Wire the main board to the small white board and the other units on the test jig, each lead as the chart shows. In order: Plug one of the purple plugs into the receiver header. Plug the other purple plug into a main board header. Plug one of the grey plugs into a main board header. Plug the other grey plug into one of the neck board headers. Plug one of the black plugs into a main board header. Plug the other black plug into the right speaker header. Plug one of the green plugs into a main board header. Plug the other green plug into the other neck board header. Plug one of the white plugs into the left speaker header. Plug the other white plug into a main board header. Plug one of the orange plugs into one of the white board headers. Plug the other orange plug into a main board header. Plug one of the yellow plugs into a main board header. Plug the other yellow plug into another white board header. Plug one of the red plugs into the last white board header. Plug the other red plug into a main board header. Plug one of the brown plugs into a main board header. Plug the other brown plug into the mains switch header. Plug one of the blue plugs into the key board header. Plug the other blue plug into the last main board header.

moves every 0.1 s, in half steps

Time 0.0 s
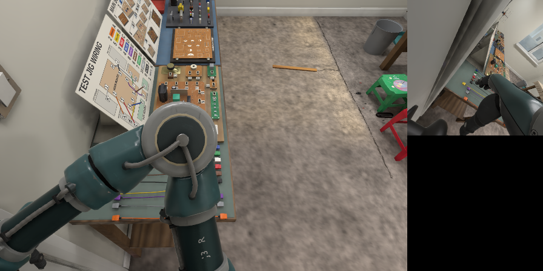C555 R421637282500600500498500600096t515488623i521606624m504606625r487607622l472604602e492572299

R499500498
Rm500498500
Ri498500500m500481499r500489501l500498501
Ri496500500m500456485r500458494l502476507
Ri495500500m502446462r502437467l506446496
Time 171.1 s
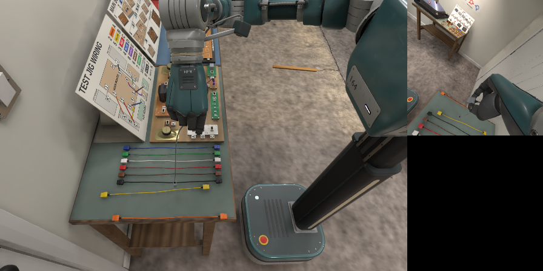C555 R499605331503600500502500400003t515534624i516559626m507545563r490542556l478542551e522591423

R506482531501500506500
R506486522500500504500
R505490513
R505496504501500502500
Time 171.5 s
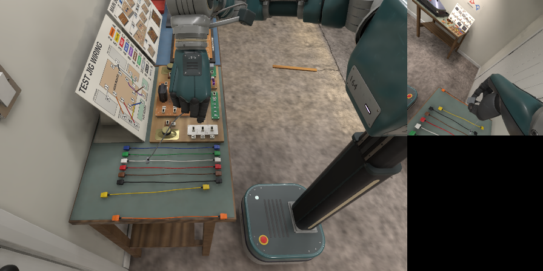C555 R499603336500600500502500400003t515534624i516559626m507545563r490542556l478542551e524590428

hold
hold
hold
hold
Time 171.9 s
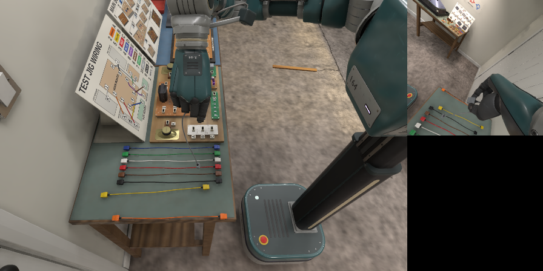C555 R499603336500600500502500400003t515534624i516559626m507545563r490542556l478542551e524589428

hold
hold
hold
hold
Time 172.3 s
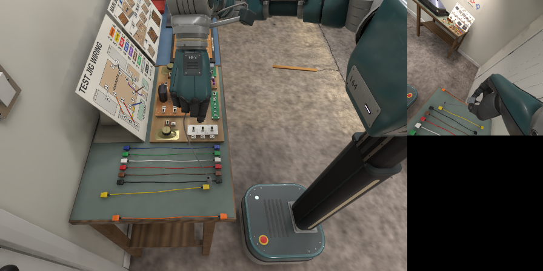C555 R499603336500600500502500400003t515534624i516559626m507545563r490542556l478542551e524589428

hold
hold
hold
hold
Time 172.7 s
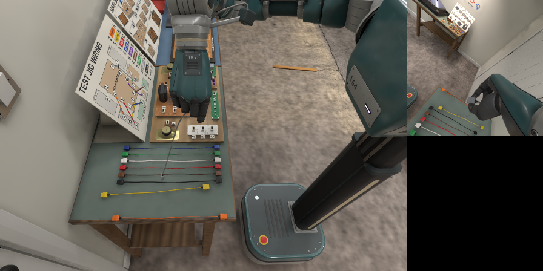C555 R499603336500600500502500400003t515534624i516559626m507545563r490542556l478542551e524589428

hold
hold
hold
hold
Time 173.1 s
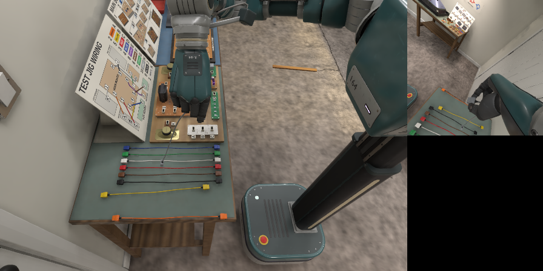C555 R499603336500600500502500400003t515534624i516559626m507545563r490542556l478542551e524589428

hold
hold
hold
hold
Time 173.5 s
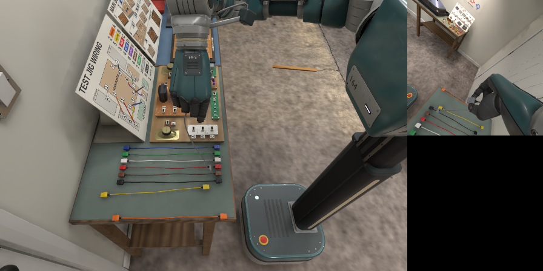C555 R499603336500600500502500400003t515534624i516559626m507545563r490542556l478542551e524589428

hold
hold
hold
hold
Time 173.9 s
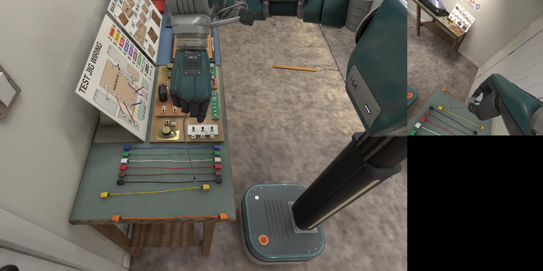C555 R499603336500600500502500400003t515534624i516559626m507545563r490542556l478542551e524589428

hold
hold
hold
hold
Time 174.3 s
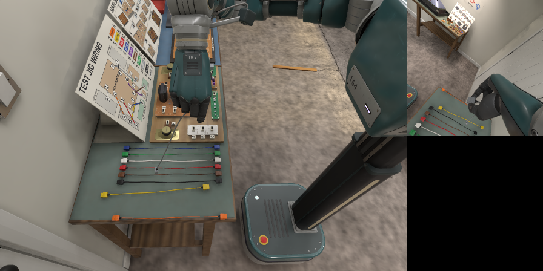C555 R499603336500600500502500400003t515534624i516559626m507545563r490542556l478542551e524589428

hold
hold
hold
hold
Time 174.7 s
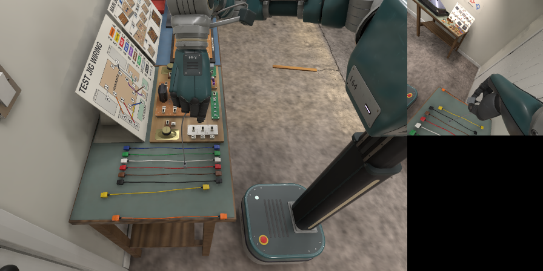C555 R499603336500600500502500400003t515534624i516559626m507545563r490542556l478542551e524589428

hold
hold
hold
hold
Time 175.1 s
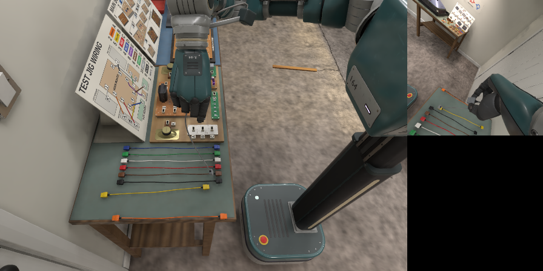C555 R499603336500600500502500400003t515534624i516559626m507545563r490542556l478542551e524589428

hold
hold
hold
hold
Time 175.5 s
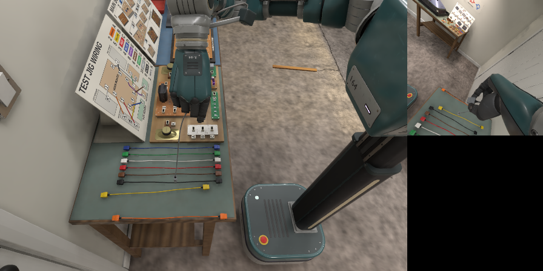C555 R499603336500600500502500400003t515534624i516559626m507545563r490542556l478542551e524589428

hold
Rt502524490i505474488
hold
hold
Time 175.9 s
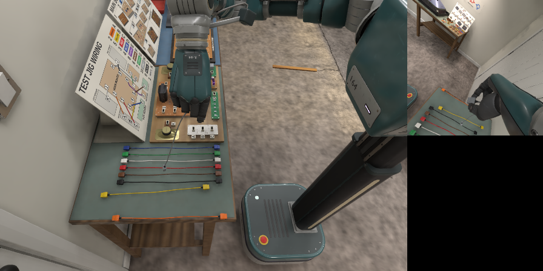C555 R499603336500600500502500400003t515534624i516559626m507545563r490542556l478542551e524589428

hold
hold
hold
hold
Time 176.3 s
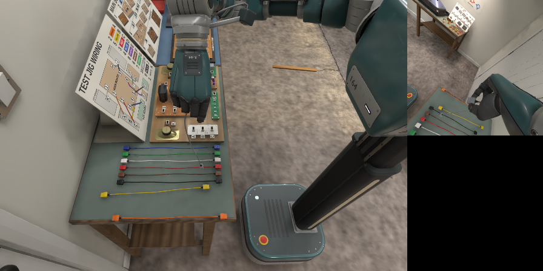C555 R499603336500600500502500400003t515534624i516559626m507545563r490542556l478542551e524589428

hold
hold
hold
hold
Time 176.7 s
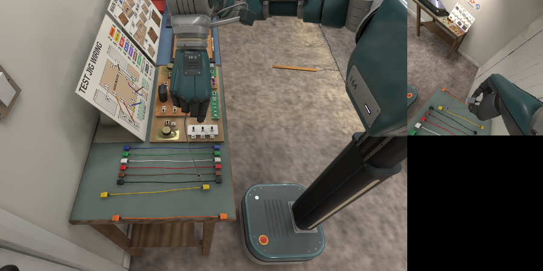C555 R499603336500600500502500400003t515534624i516559626m507545563r490542556l478542551e524589428

hold
hold
hold
hold
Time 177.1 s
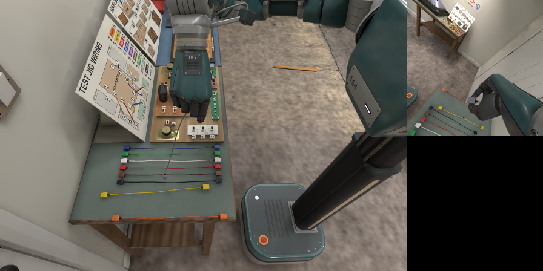C555 R499603336500600500502500400003t515534624i516559626m507545563r490542556l478542551e524589428

hold
hold
hold
hold
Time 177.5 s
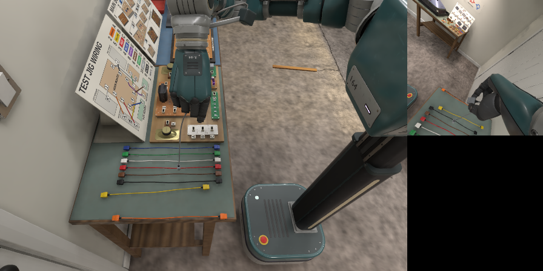C555 R499603336500600500502500400003t515534624i516559626m507545563r490542556l478542551e524589428

R504500502
R506500510499500503500
R507498517500500504500
R509496523500500504500
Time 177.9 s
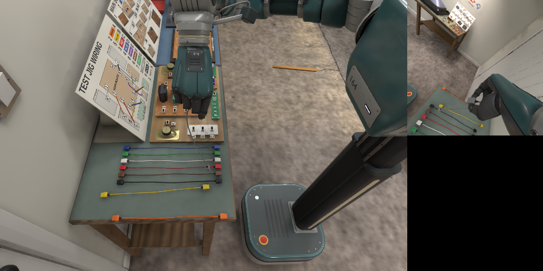C555 R500603339498600500502500400003t515534624i516559626m507545563r490542556l478542551e525590430

R510496529499500505500
R512498537500500507500
R513500543501500509500
R515500549501500509500
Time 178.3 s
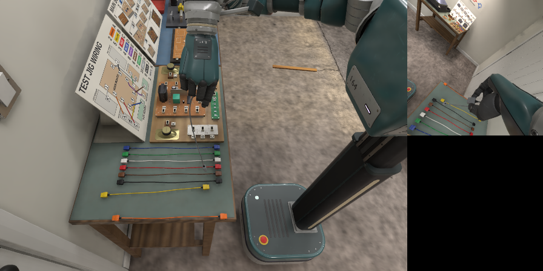C555 R502603348492600500502500400003t515534624i516559626m507545563r490542556l478542551e531590438

R514496556501500509500t504524490
R515496563502498511500
R516498564500498512500
R516500564500500512500
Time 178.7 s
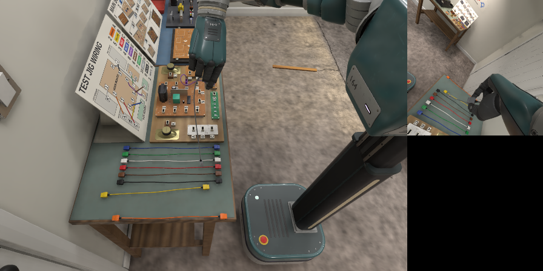C555 R505602363483599499502500400003t516534624i516559626m507545563r490542556l478542551e542589450

R515498563502500511500
R515498563502500511500
R515498563500500512500
R516498564499500510500
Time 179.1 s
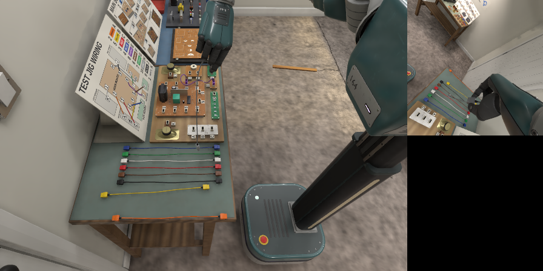C555 R508602377475597499502500400003t516534624i516559626m507545563r490542556l478542551e558585461

R516496564499500510500
R515498565502500511500
R516500564502500511500
R520500562499500510500
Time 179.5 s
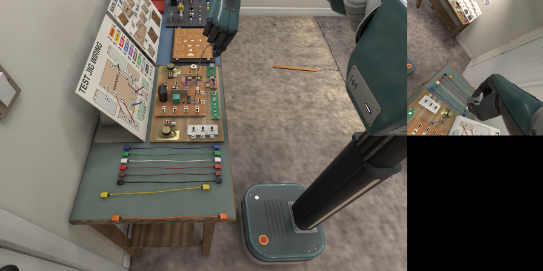C555 R511602392467594499502500400003t516534624i516559626m507545563r490542556l478542551e577577469

R520500562499500510500
R520500562501500509500
R520502562501500509500
R522502561501502509500
